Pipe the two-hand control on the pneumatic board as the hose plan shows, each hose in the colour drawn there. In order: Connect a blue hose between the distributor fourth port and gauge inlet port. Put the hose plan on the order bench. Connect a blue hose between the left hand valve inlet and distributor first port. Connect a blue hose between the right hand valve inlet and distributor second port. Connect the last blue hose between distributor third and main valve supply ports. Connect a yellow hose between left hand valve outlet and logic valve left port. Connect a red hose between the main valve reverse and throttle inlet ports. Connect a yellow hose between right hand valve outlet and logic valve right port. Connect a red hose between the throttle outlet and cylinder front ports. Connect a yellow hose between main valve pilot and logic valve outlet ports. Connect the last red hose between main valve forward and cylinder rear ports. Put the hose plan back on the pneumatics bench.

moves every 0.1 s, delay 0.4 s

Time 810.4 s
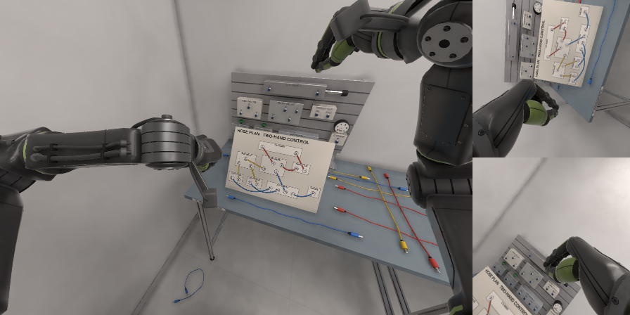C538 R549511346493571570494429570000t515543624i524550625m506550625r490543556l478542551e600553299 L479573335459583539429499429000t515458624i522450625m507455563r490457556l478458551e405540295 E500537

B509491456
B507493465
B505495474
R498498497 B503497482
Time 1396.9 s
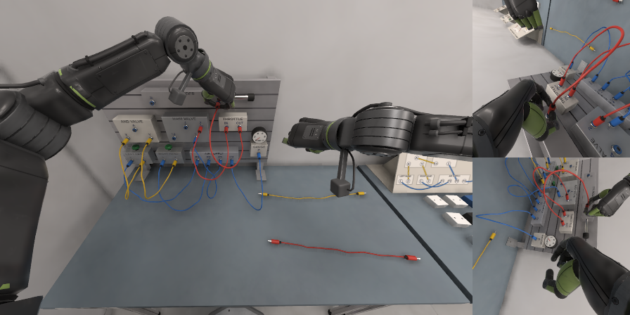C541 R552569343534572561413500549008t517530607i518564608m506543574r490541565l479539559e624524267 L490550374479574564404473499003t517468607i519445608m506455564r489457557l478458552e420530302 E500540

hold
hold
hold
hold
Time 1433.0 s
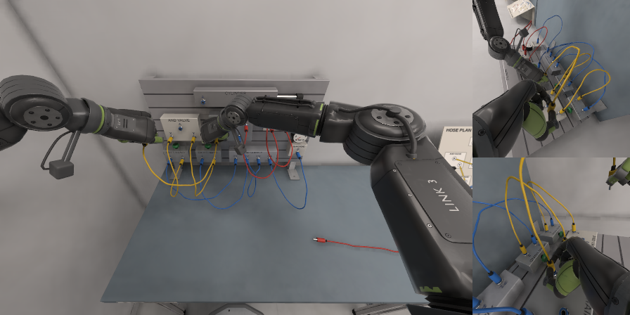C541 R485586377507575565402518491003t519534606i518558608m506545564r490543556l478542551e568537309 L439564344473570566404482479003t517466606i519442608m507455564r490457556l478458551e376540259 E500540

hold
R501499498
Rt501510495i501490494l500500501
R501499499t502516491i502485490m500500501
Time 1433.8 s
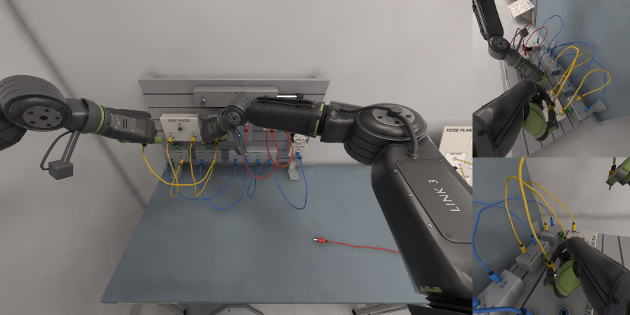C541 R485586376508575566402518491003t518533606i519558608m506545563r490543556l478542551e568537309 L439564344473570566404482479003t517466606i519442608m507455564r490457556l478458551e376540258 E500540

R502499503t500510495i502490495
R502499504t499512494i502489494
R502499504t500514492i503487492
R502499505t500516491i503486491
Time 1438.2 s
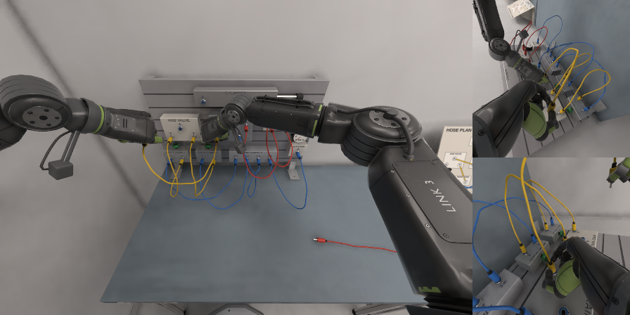C541 R485586378507575565402518491011t518528607i518564608m506544564r490542557l478541551e568538310 L439564344473570566404482479003t517466606i519442608m507455564r490457556l478458551e376540258 E500540

R501497498m500500503r500500502
R501493497r500500502
R500488495m500500501l500500502
R498482492501501501500
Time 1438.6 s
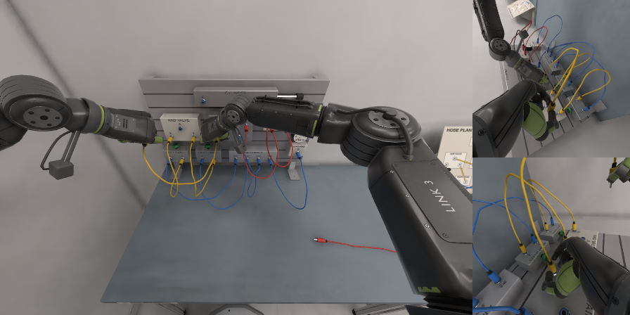C541 R485586378507576565402518491014t517527607i517567608m506544572r490540563l479540556e568538309 L440564344473571565404482479003t517466606i519442608m507455564r490457556l478458551e376540258 E500540

R498479488
R503480482501503501500l501500501
R508483477502506501500e512478492 L502499499
R511485474503507501500 L504500502500501500500
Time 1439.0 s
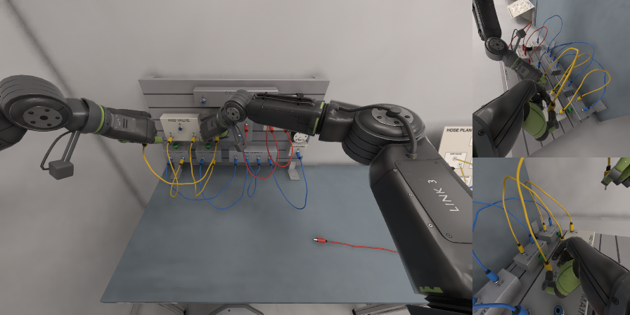C541 R485584377507575565402518491013t517527607i517567608m506544574r490540566l478539558e568537309 L440564344473570565404482479003t517466606i519442608m507455564r490457556l478458551e376540258 E500540

R511485473503507501500 L505503506500502500500
R511486473502507501500 L507506510500504500500
R510486474502507501500 L509507514500505500500
R511486475502508501500e508483489 L510507516500505500500
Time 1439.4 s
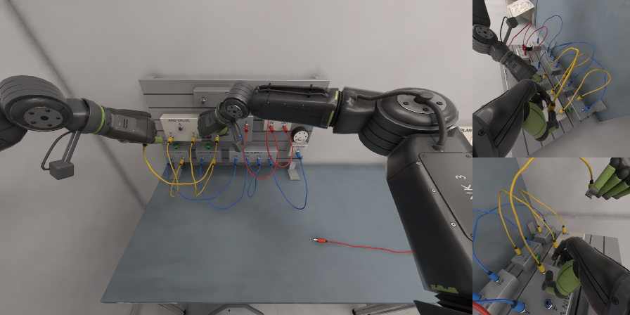C541 R485576370510574566401516496013t517527607i517567608m506544574r490540566l479539559e572530307 L440564344473570566404482479003t517466606i519442608m507455564r490457556l478458551e376540258 E500540

R511486475502508501500 L510508517500505501500
R513487475501507501500 L510508517501505501500
R515487475501507502500 L511508518501506500500
R517488476500507502500 L511508518500506500500t501498499
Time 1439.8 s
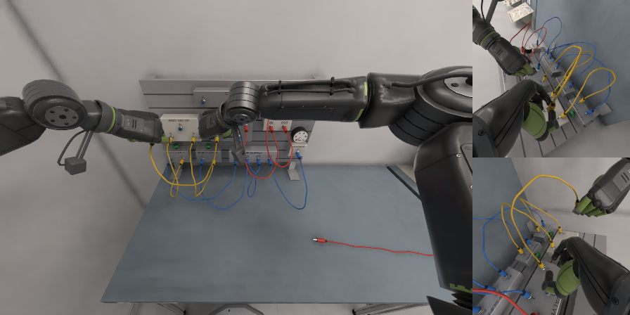C541 R490570358516571568401514508013t517527607i517567608m506544574r490540566l479539559e577522303 L442567350477571567403482485003t517466606i519442608m507455564r490457556l478458551e378540262 E500540

R516488476500507501500 L510507518500505500500
R516488476500507501500e509486488 L509506519499504500500
R516488476500507501500 L507505520498503500500
R515489478500506501500 L506505519498503500500
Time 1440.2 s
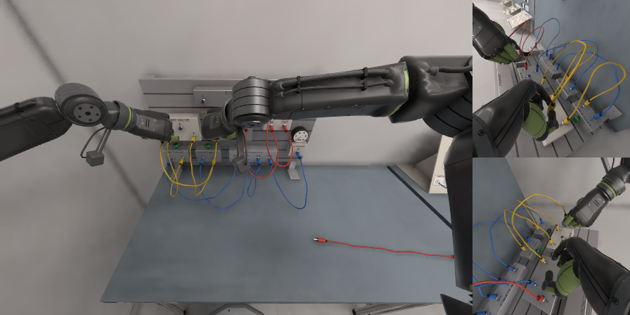C541 R496564348522570568403512519013t517527607i517567608m506544574r490540566l479539559e582516298 L447571358482570569402482493003t517466606i519442608m507455564r490457556l478458551e381540269 E500540

R513490481500505501500 L506504517498503500500e512499515
R510492485500504501500 L504502513
R507494489500503501500 L503500508500501500500
R504496494 L502500503
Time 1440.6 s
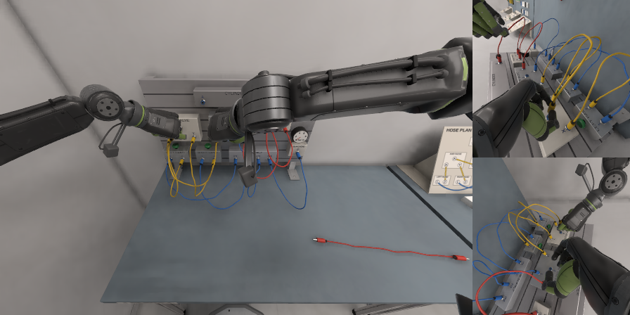C541 R503560338527571565405510529013t517527607i517567608m506544574r490540566l479539559e587510292 L450574367486572568402481499003t518467606i519442608m507455564r490457556l478458551e385541277 E500540

L501499500500500500500
hold
R501499499
hold
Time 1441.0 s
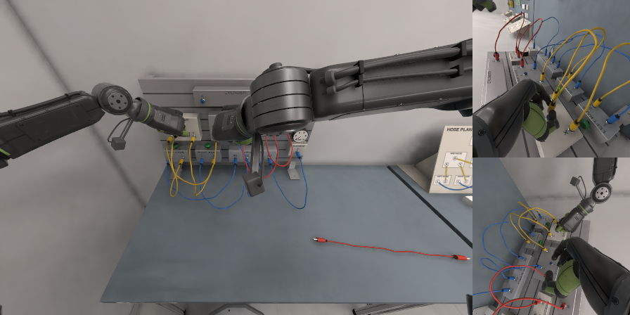C541 R506556333529571564406508534013t517527607i517567608m506544574r490540566l479539559e589508289 L451575372488573567402482502003t518467606i519442608m507455564r490457556l478458551e389540281 E500540

L501499500500501500500
L501499501499501500500
L502500502498502500500
L502499503497503500500
L502499504497502500500
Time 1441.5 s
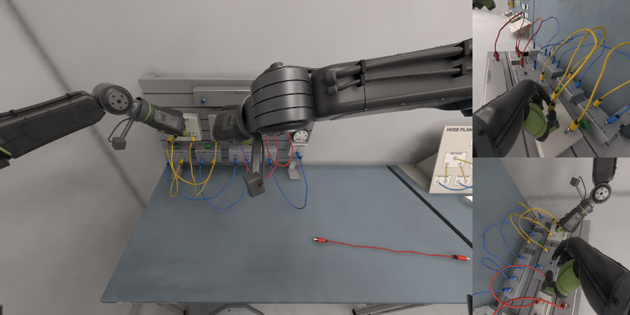C541 R506556333529571564406508534013t517527607i517567608m506544574r490540566l479539559e590508289 L451575372488573567402482502003t518467606i519442608m507455564r490457556l478458551e389540282 E500540

L501499504498502500500
L501499502498502500500
L501499501
L501499501
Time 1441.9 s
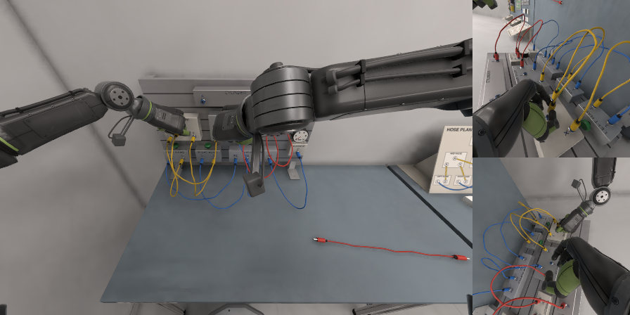C541 R506556333529571564406508534013t517527607i517567608m506544574r490540566l479539559e590508289 L451576374490576565402482506003t518467606i519442608m507455564r490457556l478458551e391541284 E500540

L501499502
L501498502
hold
L502499502
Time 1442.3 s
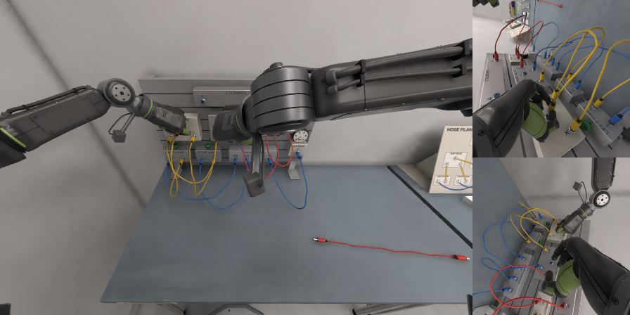C541 R506556333529571564406508534013t517527607i517567608m506544574r490540566l479539559e590508289 L452576375492577563402483508003t518467606i519442608m507455564r490457556l478458551e393541285 E500540

L502499502
L501499502
L501499502t498496498
L501499503t498495497i501506497m500500499
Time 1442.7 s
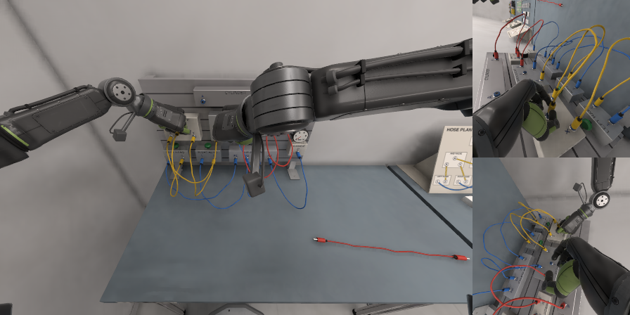C541 R506556333529571564406508534013t517527607i517567608m506544574r490540566l479539559e590508289 L451576376492577563402483508003t519467606i519443608m507455564r490457556l478458551e393541286 E500540

L501499499t498494497i501507497
Lt498493496i501508496
hold
hold
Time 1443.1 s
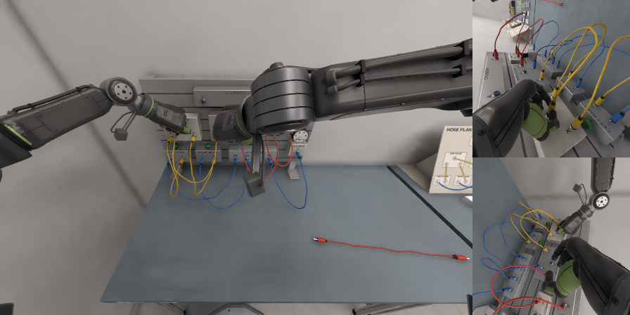C541 R506556333529571564406508534013t517527607i517567608m506544574r490540566l479539559e590508289 L451576377492577563402483508003t519467606i519443607m507455564r490457556l478458551e394541287 E500540

hold
hold
hold
L502498499t500490495i502511494
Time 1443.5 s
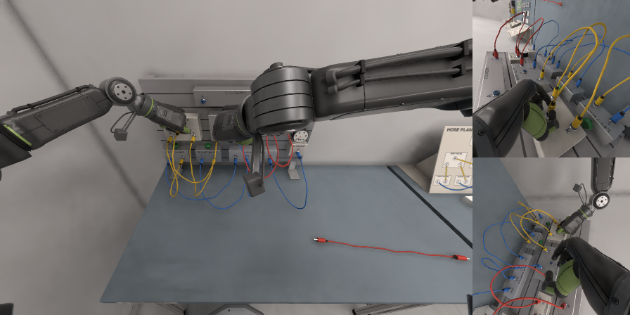C541 R506556333529571564406508534013t517527607i517567608m506544574r490540566l479539559e590508289 L451576377492577563402483508003t518467606i518442608m507455563r490457556l478458551e394541287 E500540

L502498500500501501500t500487493i503513492
L502498501t500489494i502512493
L502499502t500487493i503513492
L502499503t500485492i503515491
L502499504t500483490i503516489
L501499504i504517489
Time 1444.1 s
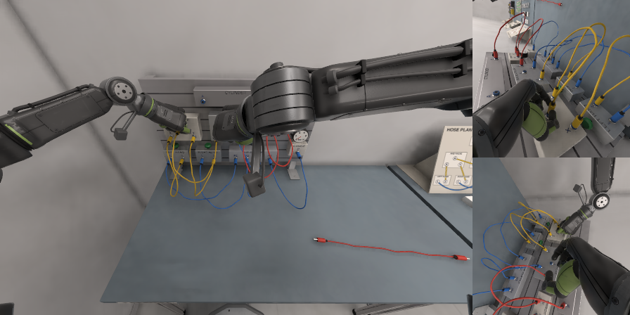C541 R506556333529571564406508534013t517527607i517567608m506544574r490540566l479539559e590508289 L451576377492577563402482509003t518467606i518443608m507455563r490457556l478458551e394541287 E500540

L502499505
L502499505
L501499506
L501499507
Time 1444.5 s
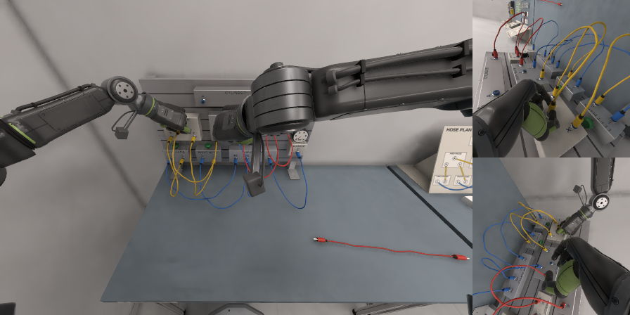C541 R506556333529571564406508534013t517527607i517567608m506544574r490540566l479539559e590508289 L451576378491577563402482509003t519467606i519443608m507455563r490457556l478458551e395542288 E500540

L501499507
L501499506
L501499506
L501499507
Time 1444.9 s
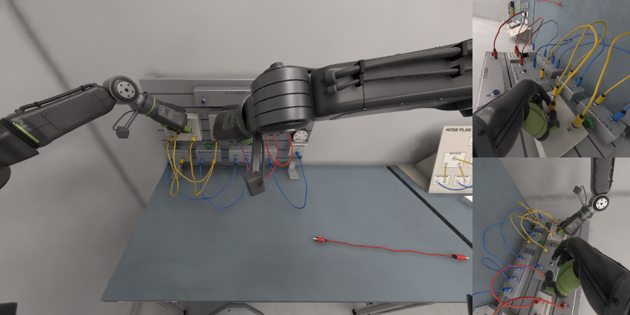C540 R506556333529571564406508534013t517527607i517567608m506544574r490540566l479539559e590508290 L452576379492577563402482509003t520467606i518443607m507455563r490457556l478458551e396542290 E500540

L501499508
L501499509
L501500501500500500500
Lt500482490
